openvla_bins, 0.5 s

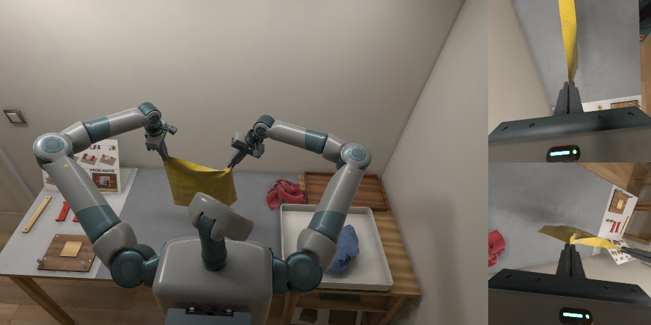R -56 10 1350, -51 56 66, -86 -38 -34, 2. L -342 -22 1379, 4 61 79, -15 79 -60, 2. Base. Camera 1349, 2 -71 -70

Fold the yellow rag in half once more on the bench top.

99 148 109 171 132 142 0 123 101 160 137 166 180 0 128 128 128
